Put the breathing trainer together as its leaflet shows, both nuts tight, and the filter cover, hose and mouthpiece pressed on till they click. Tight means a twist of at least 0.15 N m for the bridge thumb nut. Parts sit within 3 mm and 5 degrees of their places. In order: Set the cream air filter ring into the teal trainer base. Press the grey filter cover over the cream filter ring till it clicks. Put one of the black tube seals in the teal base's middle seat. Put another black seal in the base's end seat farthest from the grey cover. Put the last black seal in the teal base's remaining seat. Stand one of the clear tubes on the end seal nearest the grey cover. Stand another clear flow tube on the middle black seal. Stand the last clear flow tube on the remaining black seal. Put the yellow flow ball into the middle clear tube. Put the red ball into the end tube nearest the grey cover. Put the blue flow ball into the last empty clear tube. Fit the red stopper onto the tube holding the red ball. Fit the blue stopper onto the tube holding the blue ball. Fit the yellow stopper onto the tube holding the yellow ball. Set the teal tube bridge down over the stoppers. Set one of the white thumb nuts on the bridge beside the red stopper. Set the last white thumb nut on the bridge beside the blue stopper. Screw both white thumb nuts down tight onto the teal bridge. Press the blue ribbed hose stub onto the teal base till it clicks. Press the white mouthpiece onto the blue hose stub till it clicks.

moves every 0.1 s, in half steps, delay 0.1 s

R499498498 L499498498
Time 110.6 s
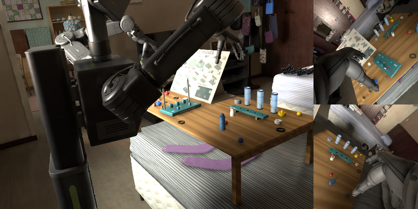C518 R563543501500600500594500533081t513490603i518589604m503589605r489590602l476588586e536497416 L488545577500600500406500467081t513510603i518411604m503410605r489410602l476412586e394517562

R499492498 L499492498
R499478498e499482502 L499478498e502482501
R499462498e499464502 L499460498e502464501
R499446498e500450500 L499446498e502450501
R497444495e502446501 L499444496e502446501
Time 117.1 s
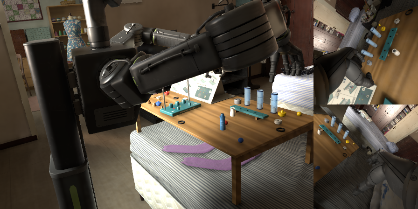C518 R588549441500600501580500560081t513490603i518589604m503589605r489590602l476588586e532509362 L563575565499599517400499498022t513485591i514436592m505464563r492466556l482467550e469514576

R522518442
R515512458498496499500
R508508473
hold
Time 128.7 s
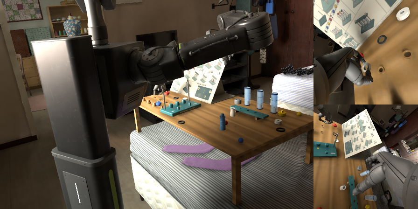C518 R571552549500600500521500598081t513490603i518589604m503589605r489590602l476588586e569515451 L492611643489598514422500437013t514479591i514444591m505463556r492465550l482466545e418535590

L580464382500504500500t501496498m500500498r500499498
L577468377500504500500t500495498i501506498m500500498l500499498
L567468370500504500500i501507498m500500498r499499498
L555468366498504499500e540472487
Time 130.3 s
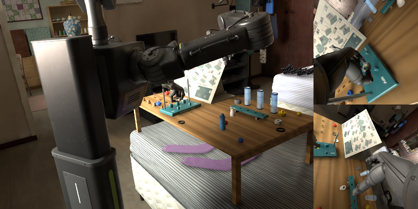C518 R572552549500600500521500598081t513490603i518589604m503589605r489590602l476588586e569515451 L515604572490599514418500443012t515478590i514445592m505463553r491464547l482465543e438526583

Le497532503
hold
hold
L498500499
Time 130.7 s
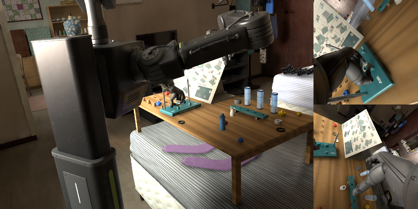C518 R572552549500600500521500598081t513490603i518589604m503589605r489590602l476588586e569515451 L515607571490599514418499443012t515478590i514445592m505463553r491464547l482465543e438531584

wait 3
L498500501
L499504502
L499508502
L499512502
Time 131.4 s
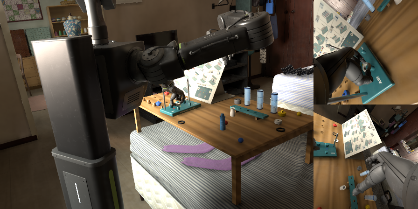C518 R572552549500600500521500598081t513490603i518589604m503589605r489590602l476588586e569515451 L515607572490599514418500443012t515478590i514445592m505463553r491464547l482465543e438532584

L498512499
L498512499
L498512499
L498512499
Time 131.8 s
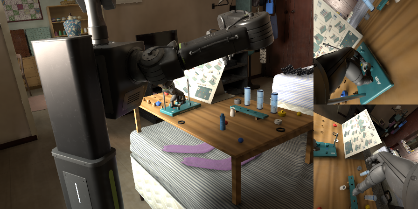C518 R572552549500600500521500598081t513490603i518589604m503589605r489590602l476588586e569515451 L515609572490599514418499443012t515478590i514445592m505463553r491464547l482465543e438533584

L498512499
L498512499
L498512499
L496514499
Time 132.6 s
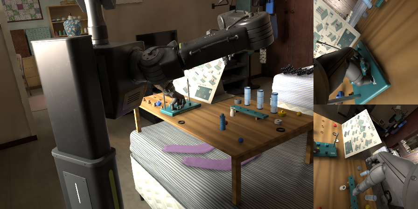C518 R572552549500600500521500598081t513490603i518589604m503589605r489590602l476588586e569515451 L515613572490599514418500443012t515478590i514445592m505463553r491464547l482465543e439536583

hold
L498498499500500500500
hold
hold
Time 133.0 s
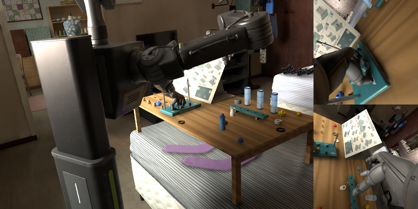C518 R572552548500600500521500598081t513490603i518589604m503589605r489590602l476588586e569515451 L515613572490599514418500443012t515478590i515445591m505463553r491464547l482465543e439536583

hold
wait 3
Ri501500500r500493501l500499501
Rm501500500r500468497l501483506 Lt498496498m500499499
Ri502500500m502500500r501447475l505457499
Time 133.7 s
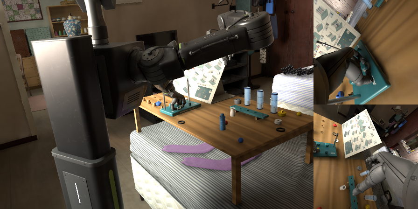C518 R572552549500600500521500598081t513490603i518589604m503589605r489588602l476588586e569515451 L515613572490599514418500443012t515478590i514445591m505463553r491464547l482465543e439536583

Rr502456458l506448476
Rr501479463l504467460
Rr500498480l501490468
Rr500500492
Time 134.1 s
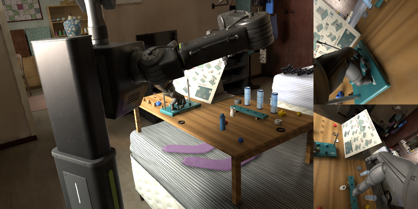C518 R572552549500600500521500598081t513490603i520589604m505589605r491534570l482535574e569515451 L515613572490599514418500443012t514478590i514444591m505462552r491464547l482465543e439536583

Rr501500496
R499498504t500505501i500492501m500494500l500500498 Lt500498500i501504499
R503500509t500511501i500486501m500489500 Lt500501500i500501500
R512512522501502498500t500511501i500487500m500488500r500500499 L498494499i500499500
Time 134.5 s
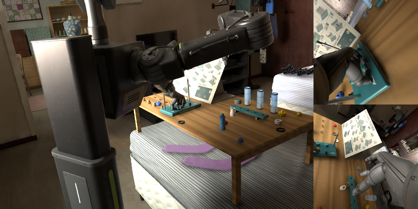C518 R572552549500600500521500598081t513490603i520588604m505589605r492534557l482533551e569515451 L515613572490599514418500443012t514478590i514444591m505462552r491464547l482465543e439536583

R520534537499506496500t500512500i500496500m500488500 L496484499t500501500i500498500
R530560553498510493500t500505500i500496500m500495500 L496464499t500502500i500498500
R538584566498516491500t500505500m500496500 L498438501t499503500i499497500
R542598575499518489500t500508500i500494500m500496500r500500499e499510587 L498410501499498498500t499505500i499495500m500501504r500500501l500500501
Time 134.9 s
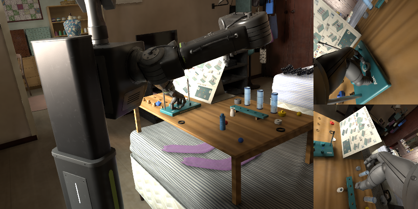C518 R575556553501600499523500597057t513505605i520575605m505574605r492534556l482533550e570515456 L515612572490599514418500443015t514480591i514442592m505462552r491464547l482465543e438535584

R545606579497522489500t500502500i500499500m500498500r499500500 L498384499497498497500t500503500m500500505r500502505l501502503
R545610580498522487500r499500500 L496364501495498496500m500500505r500501504l501502504e474420503
R546612581498524487500r500500501 L491354503m500500505r501502504l500501502e468416501
R546612581498522485500 L479360514494498498500m500501504r501501503l500500501e451420504
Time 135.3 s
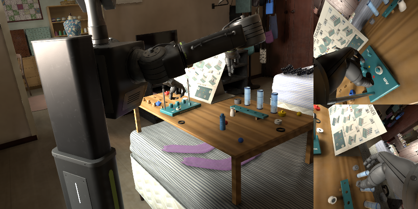C518 R582572565505600497533501594050t513508605i520571605m505571605r491533555l482533550e569517470 L515596572492599513418500442022t513484591i514437592m505462557r491465551l482467546e435526585

R546612581498522487500 L460376530495498496500m500501503l500500501e431434508
R542606575498520487500 L435408549495498496500m500501502r500500502e406454515
R537598570497518489500 L410446569495498496500l500500501e385480520
R531586557499514489500 L393480583493498496500l500500501e366502520
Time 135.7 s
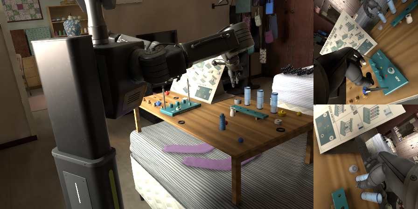C518 R590589577511599493544501590052t513507605i520572605m505571605r492533556l482533550e566524487 L511577576493599510419501442021t514484591i514437592m505463562r492466554l482467548e425515586

R522574544498512491500 L385506590493498496500l500500501e359520516
R516556530 L382518592493498496500l500500502e360528508
R509540517 L382524592495496496500e365530499
R504524507 L382526592495496496500
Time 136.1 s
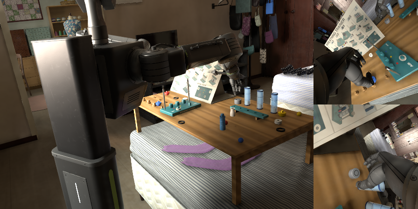C518 R595601585514599491550501587052t513507605i520572605m505571605r492533556l482533550e560532500 L497575587495600507419500441021t514484591i514437592m505464562r492466555l482467549e404516589

L382526592495496496500
R498506499 L383528590495498496500
L383528590494498498500
L390526588494498498500
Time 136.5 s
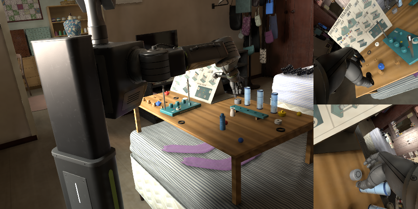C518 R596605586515598491551500586052t513507605i520572605m505571605r492533556l482533550e559535502 L477579604498600503420500440021t514484591i514437592m505464562r492466555l482467550e384522587

L398522580497496497500e426518469
L412520569
L427516555499498498500
L445512542
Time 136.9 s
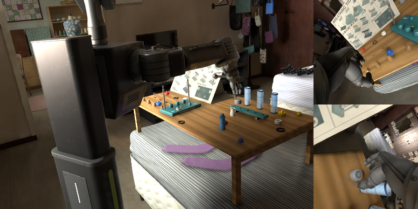C518 R595605587515598491551500586052t513507605i520572605m505571605r492533556l482533550e559535502 L461583617500600501421500439021t514484591i514437592m505464562r492466555l482467550e371525582

L462508528
L478504516
hold
hold
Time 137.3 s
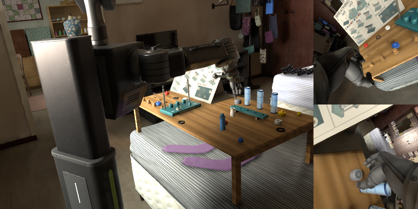C518 R595605587515598491551500586052t513507605i520572605m505571605r492533556l482533550e559535502 L454585623500600500421500438021t514484591i514437592m505464562r492466555l482467550e367527580

hold
L499498498
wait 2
R499510496
R499522496
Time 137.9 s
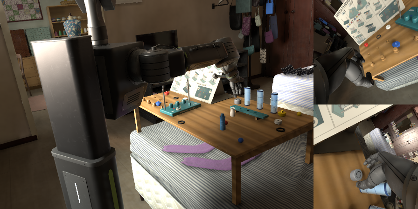C518 R595605587515598491551500586052t513507605i520572605m505571605r492533556l482533550e559535502 L453585623500600500421500438021t514484591i514437592m505464562r492466555l482467550e367527580

R499534496
R499540498
R499534498
R499526498
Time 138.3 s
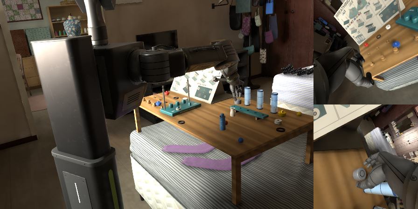C518 R595609587515598491551500586052t513507605i520572605m505571605r492533556l482533550e558538503 L453585623500600500421500438021t514484591i514437592m505464562r492466555l482467550e366527580

R499514498
hold
hold
Rt500503500i500497500m500497500
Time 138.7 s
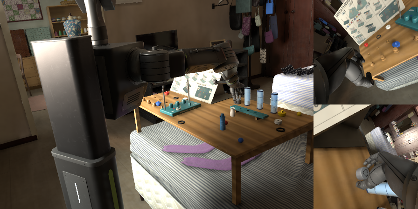C518 R595613587515598491551500586052t513507605i520572605m505571605r492533556l482533550e557541503 L453585623500600500421500438021t514484591i514437592m505464562r492466555l482467550e367527580

Rt500505500i500495500m500495500
Rt500505500i500495500m500495500
Rt500505500i500495500m500495500
Rt500504500i500495500m500495500
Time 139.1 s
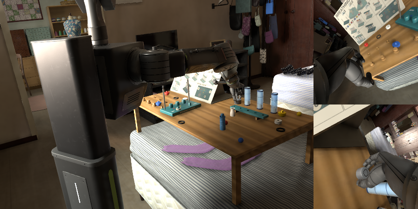C518 R595613587515598491551500586042t513512605i520567605m505566605r492533556l482533550e557541503 L453585623500600500421500438021t514484591i514437592m505464562r492466555l482467550e367527580

Rt500504500i500495500m500495500
Rt500504500i500495500m500495500
Rt500504500i500495500m500495500
Rt500499500i500495500m500499500
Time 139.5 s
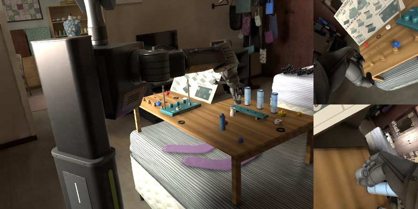C518 R595613587515598491551500586033t513515605i520561605m505561606r492533556l482533550e557541503 L453585623500600500421500438021t514484591i514437592m505464562r492466555l482467550e367527580

R499490498i500495500
R497482495t500506499i500498499m500497499r500500499
R488466490500498500500t501517497i499496499m500492498r500500498l501500498
R474456484500496500500t501520496i499495498m500492497r500500497e517456478
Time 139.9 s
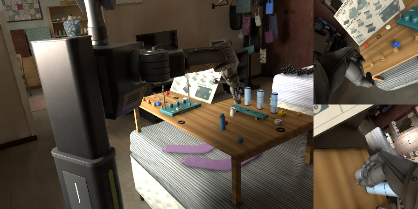C518 R595612587515598491551500586031t513515605i520558605m505560605r492533555l482533550e558540503 L453585623500600500421500438021t514484591i514437592m505464562r492466555l482467550e367527580

R449452470500492500500i499493498m500492497l501500498
R420456455500488500500t501518496i499491498m500490497r500500498l501500498
R397466439499484502500t501520495i499490498m500489497r500500498e539456428
R382474433499480502500t502523494i499489497m500488496r500500498l500500498e536472429
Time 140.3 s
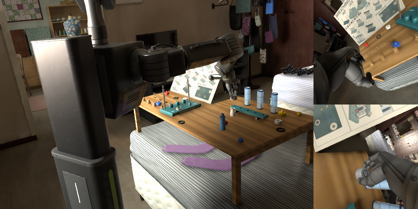C518 R589606584516598492548500588029t513517605i520558605m505560605r492533553l483533547e561532498 L453585623500600500421500438021t514484591i514437592m505464562r492466555l482467550e367527580

R374478432499478502500t502524493r500500498l500500498e530482436
R369480435499476502500r500500498e523484446
R364482444499476502500r500500498l500500498e513484464
R361482454499474502500e506486481
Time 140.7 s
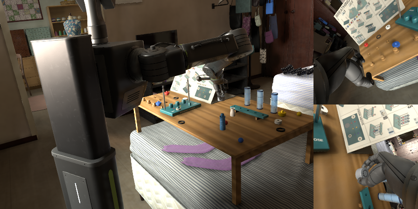C518 R571602574517598494538500592028t513517604i521557605m506559605r492533550l482533545e566528487 L453585623500600500421500438021t514484591i514437592m505464562r492466555l482467550e367526580

R357484467499474502500e497486503
R356482479499474502500t502523493m499487495r500501499l500501499
R354484491498476501500
R356484500498476499500
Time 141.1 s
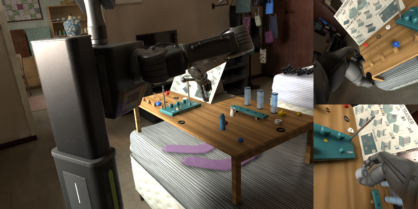C518 R550599569517598496525499597028t513517604i521557605m505559605r492533549l482533544e567525485 L453585623500600500421500438021t514484591i514437592m505464562r492466555l482467550e367527580

R362488506498478499500e468492565
R372492507500482500500m500488496r500501499l500501500e465496567
R389498508499486502500e464496562
R406506505499488502500
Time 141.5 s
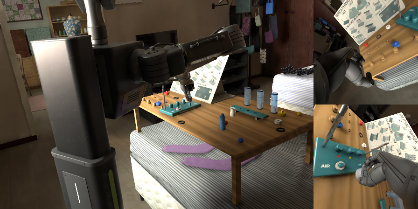C518 R526597570518598498513500599028t513517604i521557605m505559605r492535548l482535543e563524494 L453585623500600500421500438021t514484591i514437592m505464562r492466555l482467550e367527580

R432516502
R456522501t503523494i498489497r499501499
R477522499
R490518499
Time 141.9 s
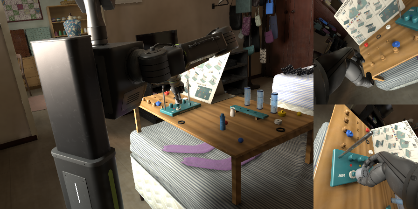C518 R516599571518598498509501600028t513517604i521557605m505559605r492535547l482535543e558525501 L453585623500600500421500438021t514484591i514437592m505464562r492466555l482467550e367527580

R497512497
hold
hold
hold
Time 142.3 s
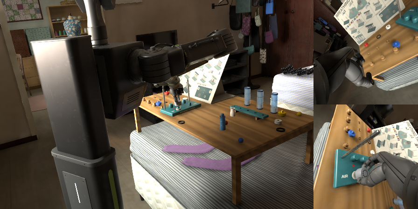C518 R515602571517598498509501600028t514517605i520557605m505559605r491536547l482535543e558527503 L453585623500600500421500438021t514484591i514437592m505464562r492466555l482467550e367527580

hold
Rt501523493
hold
hold
hold
hold
R503500497
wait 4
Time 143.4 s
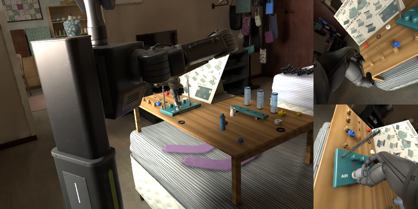C518 R515602571517598498509500600028t514517604i520557605m505559605r491536547l482535543e558527502 L453585623500600500421500438021t514484591i514437592m505464562r492466555l482467550e367527580

R499500498501500496500
R496504499502500488500t500523494
R496508499501500484500
R496512499
R498514499
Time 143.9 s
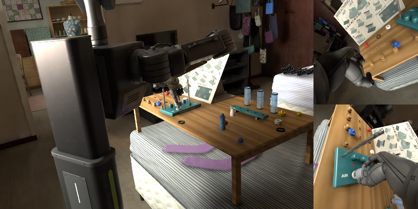C518 R515603571523597498509500600028t513517605i520557605m505559605r491536547l482535543e557528504 L453585623500600500421500438021t514484591i514437592m505464562r492466555l482467550e367527580

R501514498
R501514498
R501514498
R501514498
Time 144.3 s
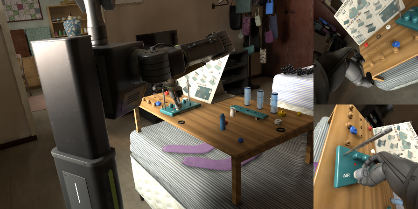C518 R515605571525597498509500600028t512517605i520557605m505559605r491536547l482535543e556529506 L453585623500600500421500438021t514484591i514437592m505464562r492466555l482467550e367527580

R501514498
R501514498
R499516496
R499520496t504523493m500487495
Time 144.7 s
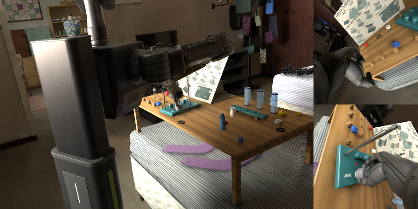C518 R515607571525597498509500600028t511517605i520557605m505559606r491536547l482535543e556531506 L453585623500600500421500438021t514484591i514437592m505464562r492466555l482467550e367527580

R501516498
R501514496
hold
hold
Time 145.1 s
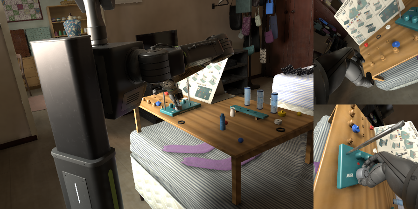C518 R514608571525597499509499600028t511517604i520556605m505559605r491536547l482535543e555532506 L453585623500600500421500438021t514484591i514437592m505464562r492466555l482467550e367527580

R502500499
Rt505524493m500489496
hold
hold
hold
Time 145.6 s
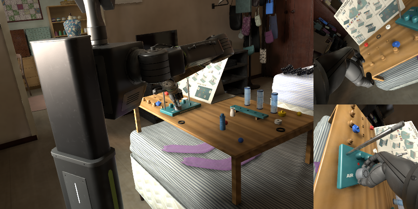C518 R514608571525597498509499600028t512516604i520556605m505558605r491536547l482535543e555532506 L453585623500600500421500438021t514484591i514437592m505464562r492466555l482467550e367527580

hold
R501500498
hold
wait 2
Rt502515497i499494499m500493498
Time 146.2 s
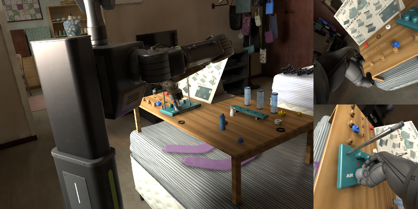C518 R514608572525597498509499600031t512515605i520557605m505559605r491536547l482535543e555532506 L453585623500600500421500438021t514484591i514437592m505464562r492466555l482467550e367527580

Rt500503500i500499500m500499500
Rt500499500i500501500m500501500
Rt500499500i500501500m500501500
Rt500499500i500502500m500502500
Rt500498500i500503500m500503500
Rt501494500i500509500m500507500r500500501l500500501
Ri500509500m500507500r500499503l501498503
Rt500497500r501497504l501498504
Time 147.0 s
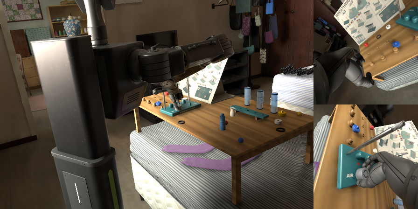C518 R514608572525597498509500600042t513510605i521564605m505565605r491536548l482535544e555532506 L453585623500600500421500438021t514484591i514437592m505464562r492466555l482467550e367527580

Rr500499505l500499502
R501494496t500501500l500500501
R501484496t500501500i499501500m500501500r500500502l500500501
R509474492r500500502
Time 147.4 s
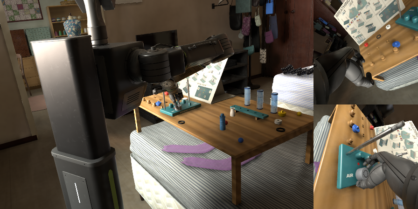C518 R514608571525597498509500600047t513509604i520568605m505568605r491534553l482533547e555532506 L453585623500600500421500438021t514484591i514437592m505464562r492466555l482467550e367527580

R525464487l500500501
R548462473t500496500i500504500m500504500r500500502l500500501
R580468457501496502500t500490500i500510500m500510500l500500501e550470419
R605478444501492504500t500486500i500513500m500514500l501500501
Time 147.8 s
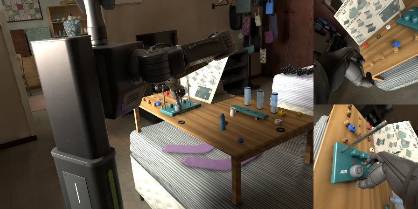C518 R518603569525597498509499600051t513507605i520571605m505571605r492534555l482533548e558529503 L453585623500600500421500438021t514484591i514437592m505464562r492466555l482467550e367527580

R622486437500486506500t500484499i500516499m500516500l501500501
R629492433500482508500l500500501
R632494431500478508500l500500501
R634496430499476510500e536512348
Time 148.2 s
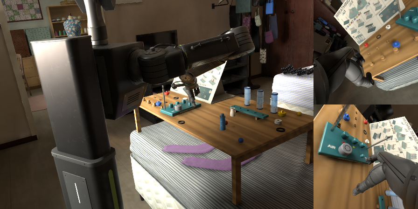C518 R537601560522598500501499600081t513490604i520589604m505589606r492534555l482533549e567526484 L453585623500600500421500438021t514484591i514437592m505464562r492466555l482467550e367527580

R634496430499476510500e524524351
R633496427498474512500e514528364
R632496423499474510500e504526378
R627494418501472511500e496522390
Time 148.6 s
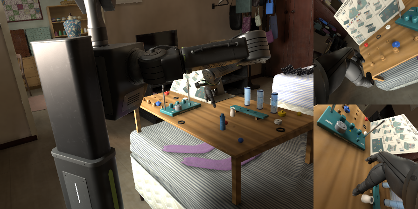C518 R557601549516599501488500599081t513490603i520589604m505589605r492534556l482533550e572529461 L453585623500600500421500438021t514484591i514437592m505464562r492466555l482467550e367528580

R624496410499472510500e492524403
R616494406499472510500
R608494399498472512500
R603496393498472512500
